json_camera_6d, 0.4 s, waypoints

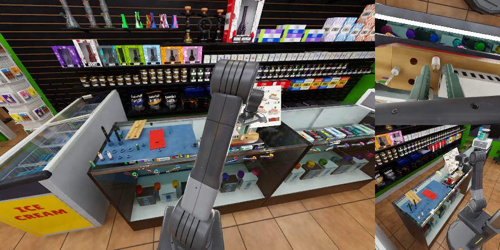R 337 45 751, 1 81 58, -91 24 -33, 22. Head 4 36. Camera 579, 0 -81 -59
{"arm": {"position": [0.337, 0.045, 0.751], "rotation": [0.406, 0.528, -0.746, -0.914, 0.240, -0.327], "gripper": 0.022}, "head": [0.069, 0.628]}

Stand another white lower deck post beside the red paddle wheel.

{"arm": {"position": [0.271, 0.038, 0.735], "rotation": [0.401, 0.536, -0.743, -0.916, 0.232, -0.327], "gripper": 0.022}, "head": [0.071, 0.628]}
